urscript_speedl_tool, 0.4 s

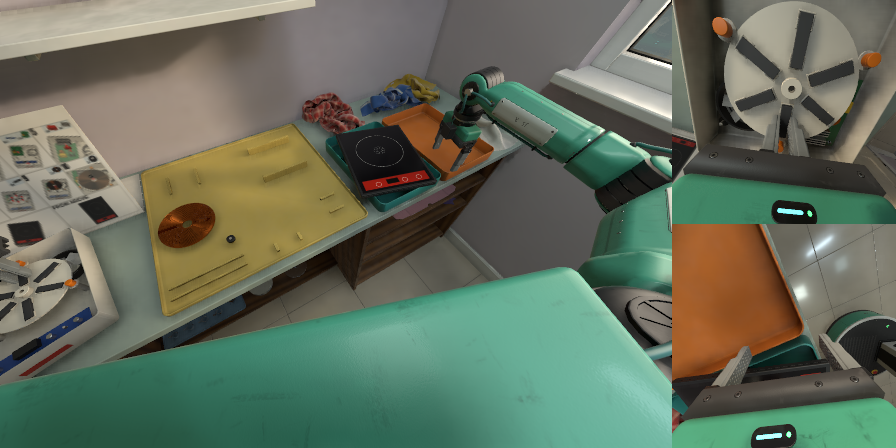R 349 476 575, 0 100 0, 26 0 -96, 100. L -743 502 189, 0 100 0, -73 0 -69, 13. Base. Camera 1361, 0 83 55, 100 0 0

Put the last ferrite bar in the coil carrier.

speedl(in_tool([0.000, 0.000, 0.000, 0.00, 0.00, 0.00]), a=5) # right
rq_move(23) # right
speedl(in_tool([0.001, 0.000, 0.002, 0.00, 0.00, 0.00]), a=5) # left
rq_move(191) # left
set_base([0.000, 0.000, 0.000])
